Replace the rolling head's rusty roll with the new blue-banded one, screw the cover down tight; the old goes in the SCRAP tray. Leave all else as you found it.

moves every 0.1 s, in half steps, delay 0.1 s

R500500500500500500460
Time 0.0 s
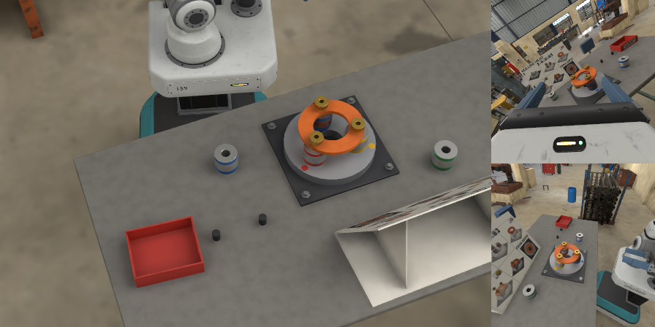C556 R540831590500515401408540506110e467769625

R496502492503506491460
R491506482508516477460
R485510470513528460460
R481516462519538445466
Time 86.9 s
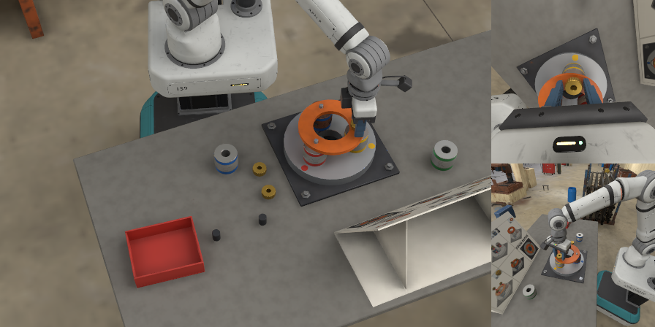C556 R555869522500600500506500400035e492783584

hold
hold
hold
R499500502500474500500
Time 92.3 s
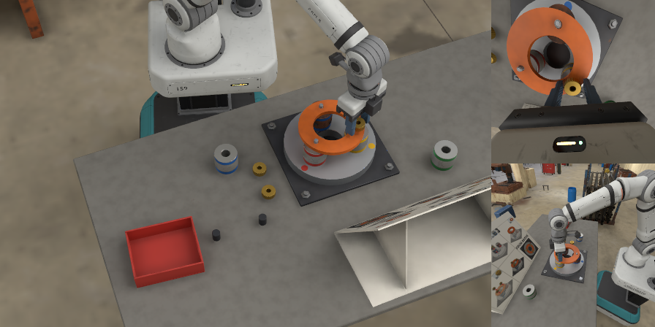C556 R555869522500600500584500554039e492783584

R500498500500614500500
R500500500501612498500
R500500500501612498500
R500500500500612500500
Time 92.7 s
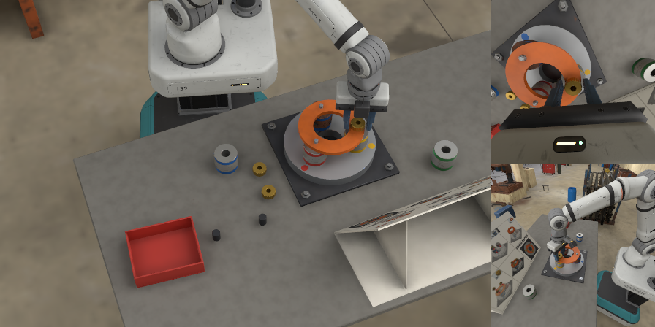C556 R555869522500600500596500473039e492783584

R500500500500612500500
R500500500501612498500
R500500500501612498500
R500500500500612500500
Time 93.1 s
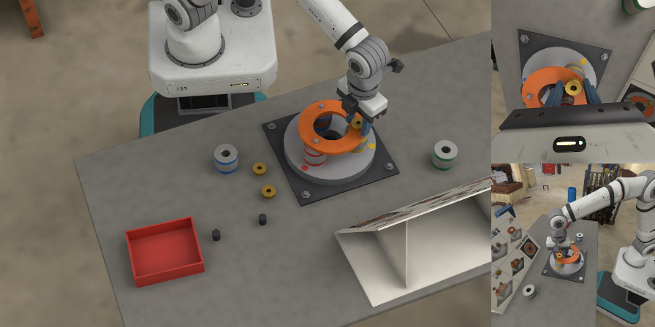C556 R555869522500600500544500410039e492783584

R500500500500588500500
R500498500500544500500
hold
hold
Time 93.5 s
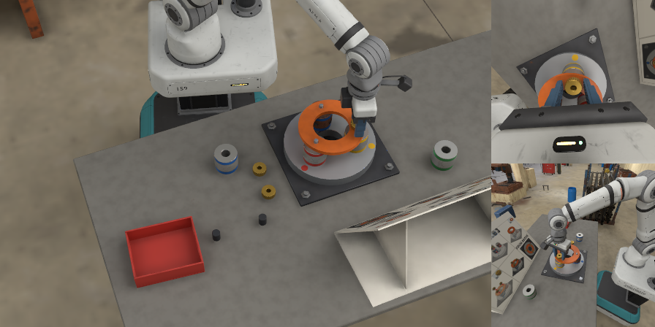C556 R555869522500600500506500400039e492783584

hold
R500500500500500500460
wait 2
R499500502
hold
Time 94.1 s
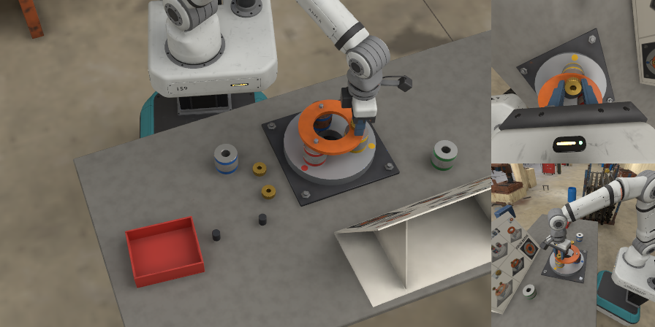C556 R555869522500600500506500400030e492783584

hold
R499500502500474500500
R499500502500430500500
R499500502500398500500
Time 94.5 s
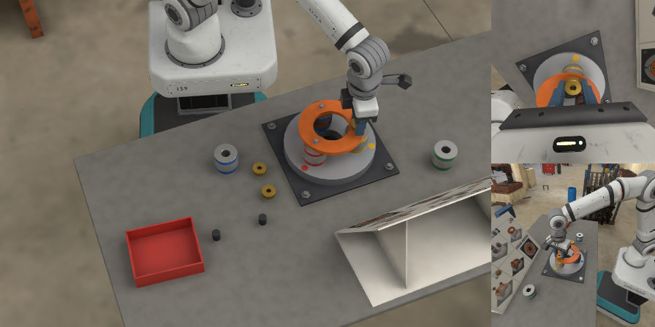C556 R555869522500600500529500404030e492783584

R499500502500388500500
R499500502500386500500
R499500502500388500500
R499500502499388502500
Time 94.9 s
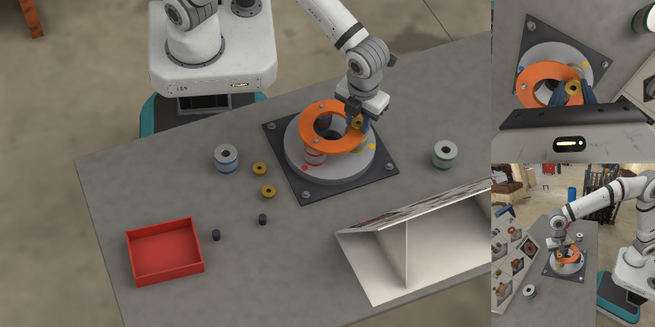C556 R555869522500600500590500457030e492783584

R499500502499386502500
R499500502500386500500
R499500502500388500500
R499500502499388502500
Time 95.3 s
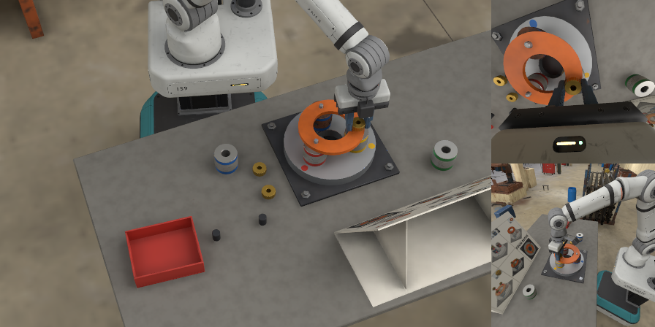C556 R555869522500600500592500538030e492783584

R499500502499388502500
R499500502499388502500
R499500502499388502500
R499500502499386502500
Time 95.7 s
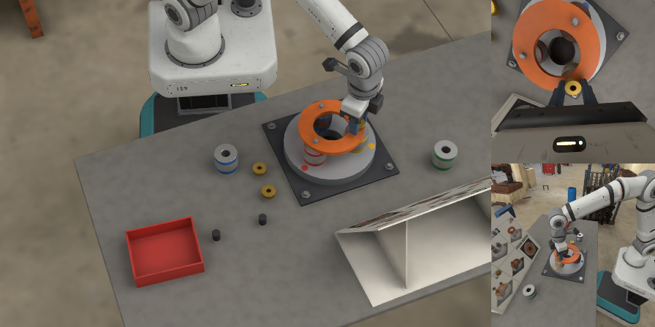C556 R555869522500600500534500594030e492783584

R499500502499386502500
R499500502497388501500
R499500502498388499500
R499500502500388500500
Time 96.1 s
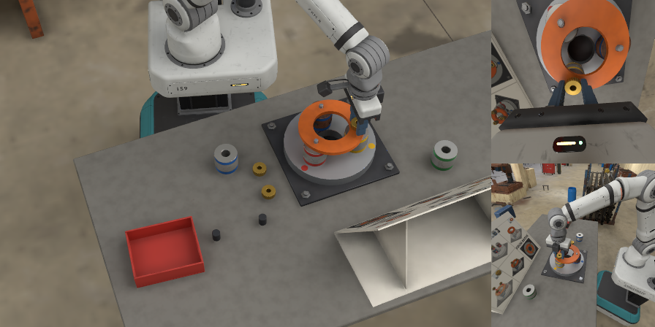C556 R555869522500600500453500588030e492783584

R499500502500388500500
R499500502500388500500
R499500502498386499500
R499500502498386499500
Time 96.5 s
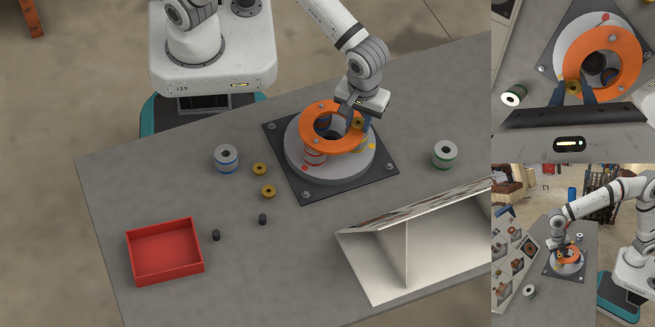C556 R555869522500600500403500524030e492783584

R499500502500388500500
R499500502500414500500
R499500502500456500500
hold
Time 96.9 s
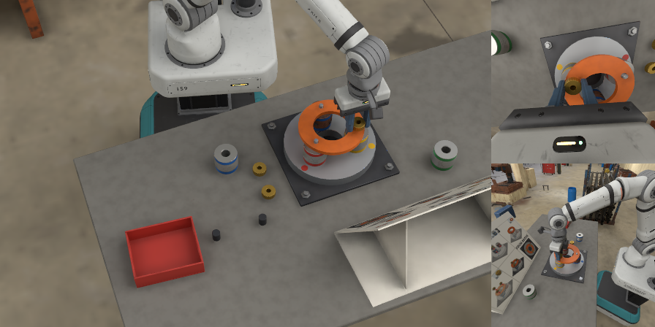C556 R555868522500600500407500464030e492783584

hold
hold
R499500502500502500514
R499500502500502500509
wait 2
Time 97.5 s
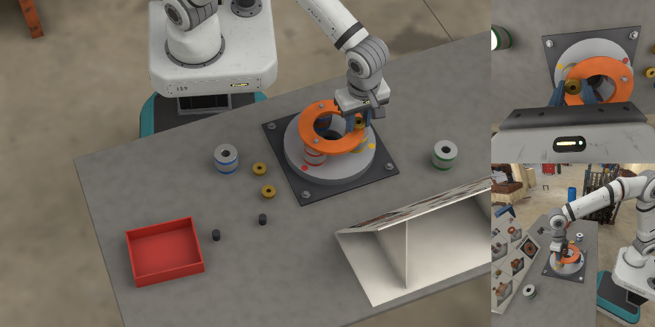C556 R555869522500600500407500464039e492783584

hold
hold
R500500500500524500500
R500500500500570500500
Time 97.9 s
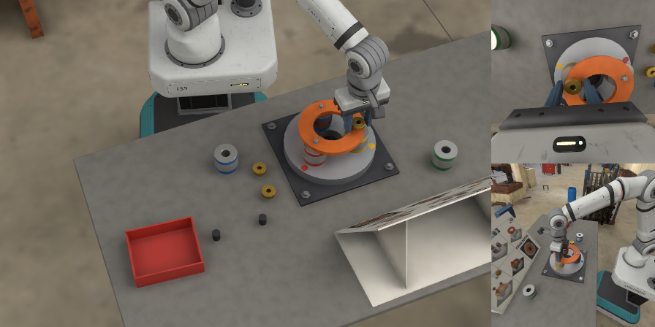C556 R555869522500600500405500470039e492783584

R500500500500602500500
R500498500500610500500
R500498500500612500500
R500500500500612500500
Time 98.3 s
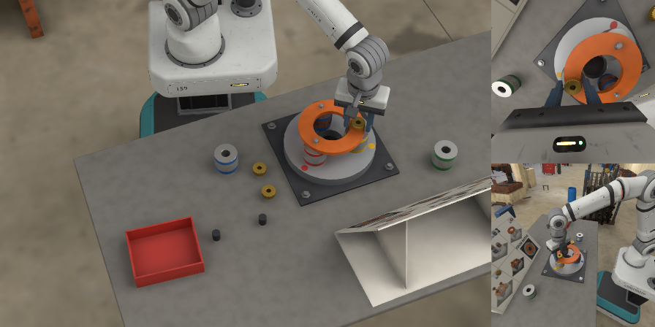C556 R555868522500600500412500547039e492783584

R500500500500612500500
R500500500500612500500
R500500500500612500500
R500500500501612498500
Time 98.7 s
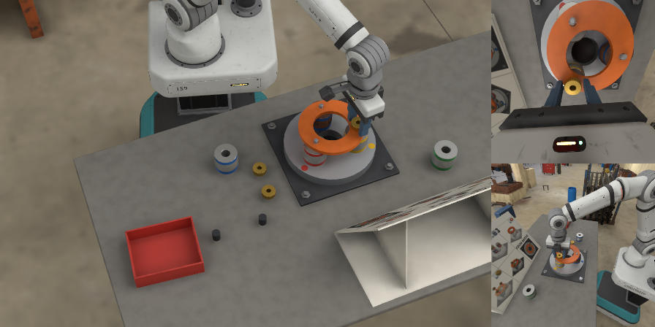C556 R555869522500600500475500597039e492783584

R500500500501614498500
R499498502500614500500
R500500500500612500500
R500500500500612500500
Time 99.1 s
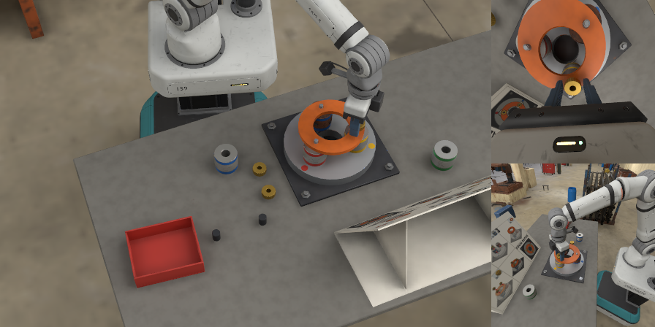C556 R555869522500600500556500583039e492783584

R500500500501612498500
R500500500501612498500
R500498500500612500500
R500498500500612500500
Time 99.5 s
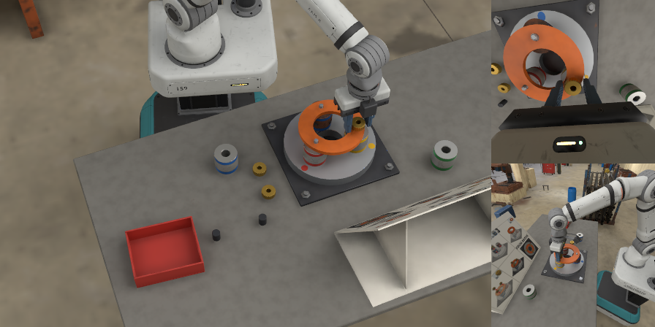C556 R555869522500600500599500514039e492783584

R500500500501612498500
R499500502501612498500
R500500500500612500500
R500500500500612500500
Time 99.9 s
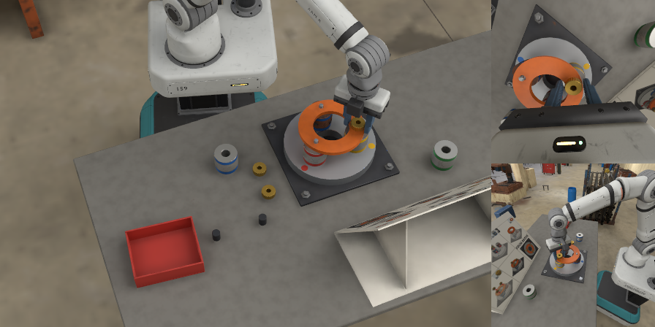C556 R555869522500600500577500436039e492783584

R500500500500614500500
R500500500501614498500
R500500500501588498500
R500500500500542500500
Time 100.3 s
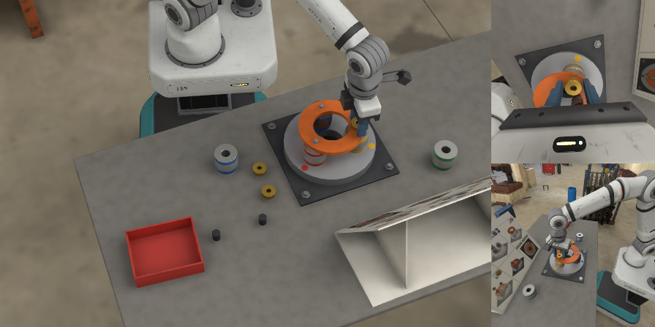C556 R555869522500600500507500400039e492783584

hold
hold
hold
R499500502500500500461
hold
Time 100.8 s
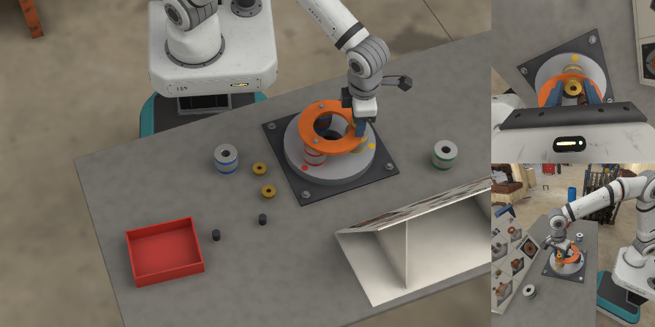C556 R555869522500600500506500400039e492783584

R500498500
hold
hold
hold
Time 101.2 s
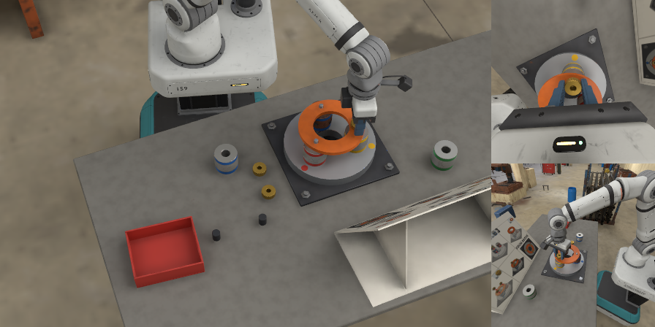C556 R555869522500600500506500400030e492783584

R499498502500474500500
R499498502500430500500
R499498502500400500500
R499498502500390500500
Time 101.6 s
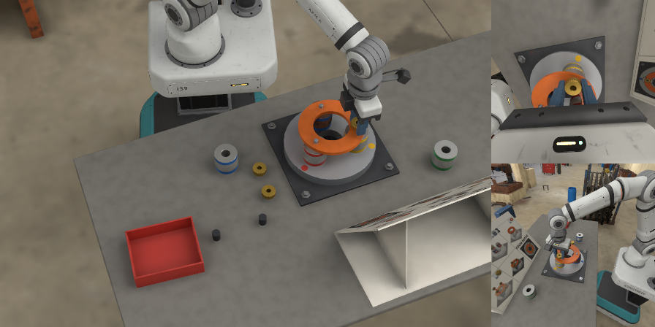C556 R555869522500600500548500412030e492783584

R499498502500388500500
R499498502500386500500
R499498502499386502500
R499498502499388502500
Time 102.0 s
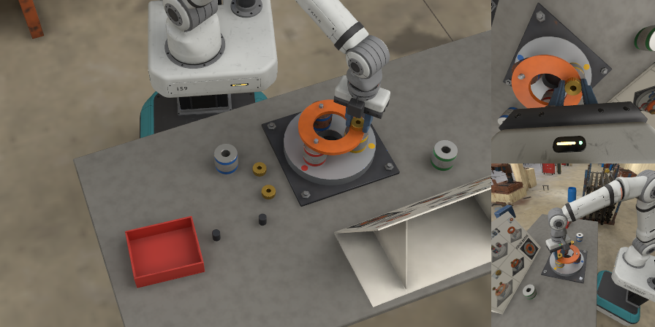C556 R555869522500600500599500487030e492783584

R499498502500388500500
R499498502500388500500
R499498502499388502500
R499498502499388502500
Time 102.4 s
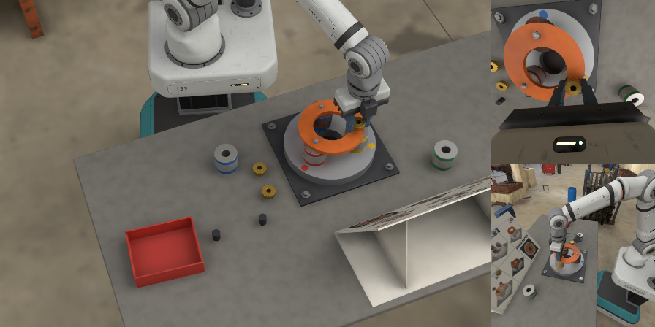C556 R555869522500600500583500556030e492783584

R499498502499388502500
R499498502499386502500
R499498502499386502500
R499498502499388502500
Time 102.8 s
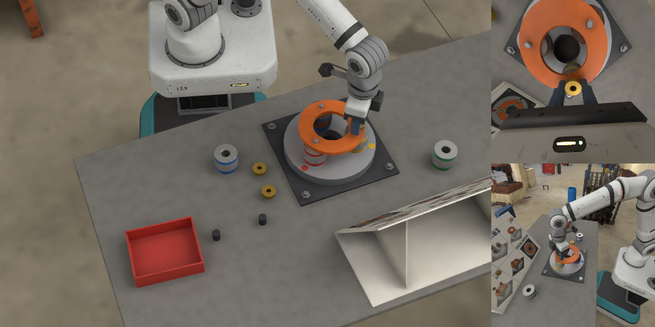C556 R555869522500600500503500600030e492783584

R501498503499388502500
R501498503500388500500
R501498503500388500500
R501498503500388500500
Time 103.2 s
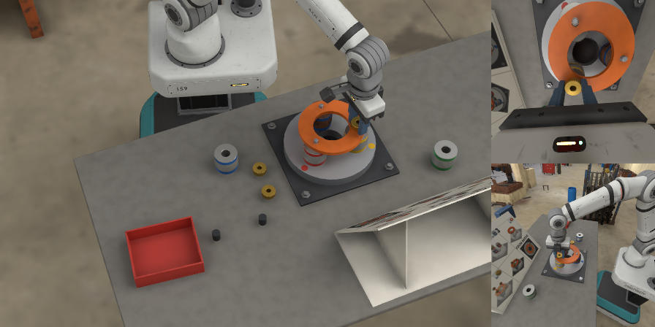C556 R555869522500600500435500576029e492783584

R501498503500386500500
R501498503500386500500
R501498503500388500500
R499498502500388500500
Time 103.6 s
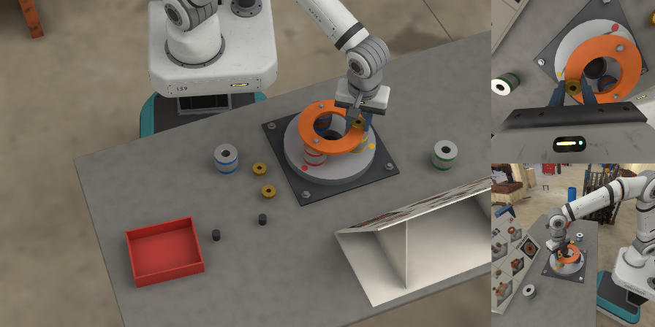C556 R555868522500600500400500503029e492783584

R499498502500412500500
R499498502500456500500
hold
hold
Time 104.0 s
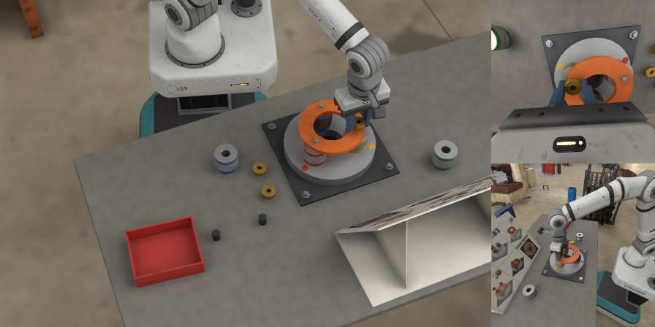C556 R555868522500600500407500463029e492783584

R499498502500500500515
R499498502500500500509
hold
hold
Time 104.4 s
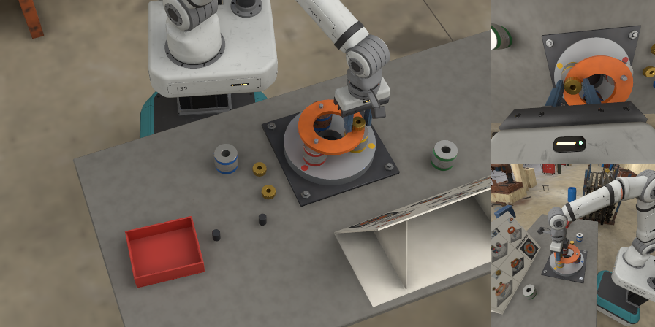C556 R555868522500600500407500463038e492783584

R501500498500508500500
R500500500500548500500
R500500500500590500500
R500500500500608500500
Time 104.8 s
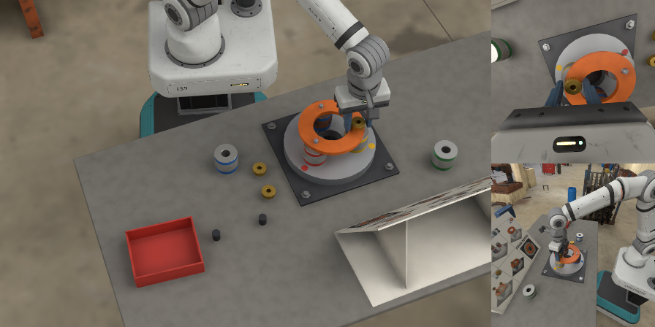C556 R555868522500600500400500497038e492783584

R500500500500612500500
R500500500500612500500
R500500500500612500500
R500500500500612500500
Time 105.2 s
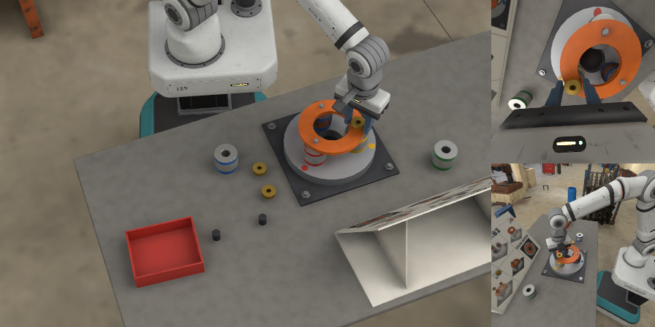C556 R555868522500600500430500572038e492783584

R500500500500612500500
R500498500500612500500
R500498500500612500500
R500500500500612500500
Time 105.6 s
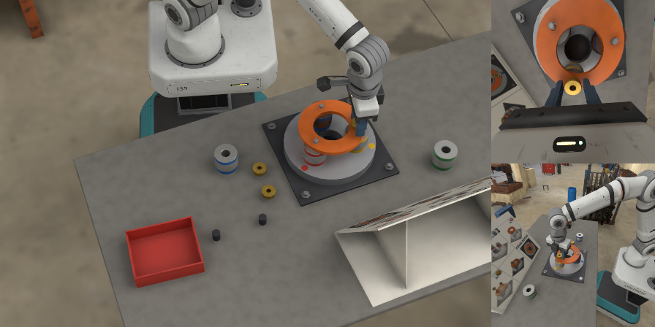C556 R555868522500600500506500600038e492783584

R499500502501612498500
R499500502501614498500
R500498500500614500500
R500500500500612500500
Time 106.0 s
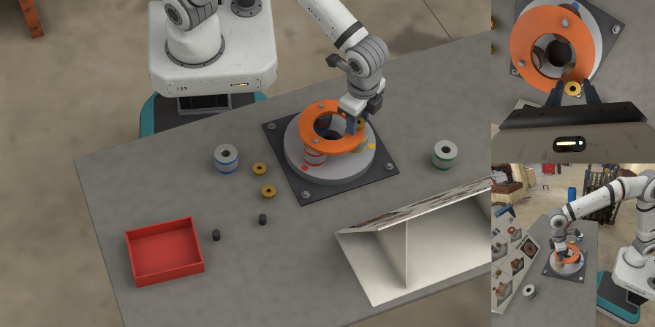C556 R555868522500600500579500562038e492783584

R500500500500612500500
R500498500500612500500
R500500500500612500500
R500500500501612498500
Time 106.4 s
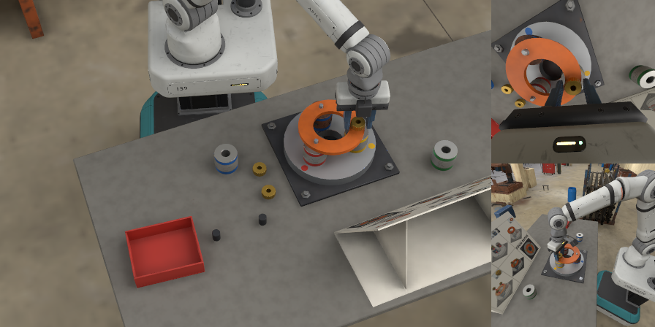C556 R555868522500600500599500483038e492783584

R500500500501612498500
R500500500500612500500
R500500500500612500500
R500498500500612500500
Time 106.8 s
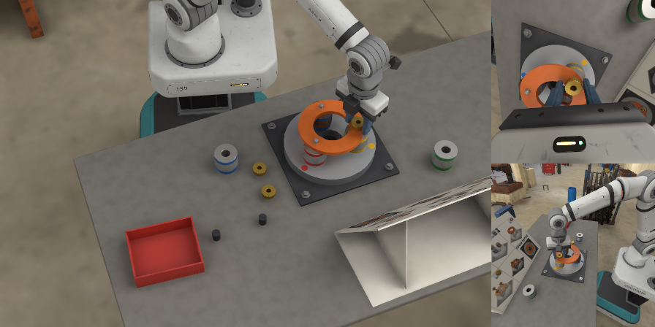C556 R555868522500600500554500416038e492783584

R500498500500606500500
R500500500500566500500
R499500502500524500500
hold
